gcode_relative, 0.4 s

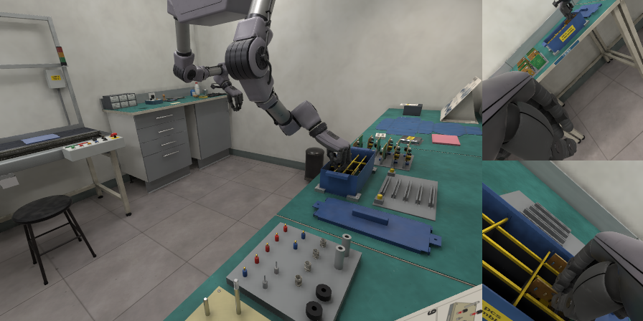R 126 -400 81, 0 -9 -100, 10 -99 9, 0, tips 14 42 123, 21 53 125, 5 52 124, -11 40 63, -27 38 57. L 408 324 196, 5 -9 -99, 10 99 -9, 8, tips 15 -35 124, 21 -58 125, 5 -58 125, -11 -40 66, -27 -38 59. Base. Camera -670 -659 427, 69 62 -36, 65 -76 -6

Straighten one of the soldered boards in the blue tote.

T1 G91 G1 X-1.4 Y-3.9 Z3.6 A3.7 B0.1 C0.0 S0.0
T1 M100 (ring) -0.1 1.0 -3.8
T1 M100 (little) -0.1 0.0 -3.0
T2 G91 G1 X0.0 Y0.0 Z0.0 A0.0 B0.0 C0.0 S8.0
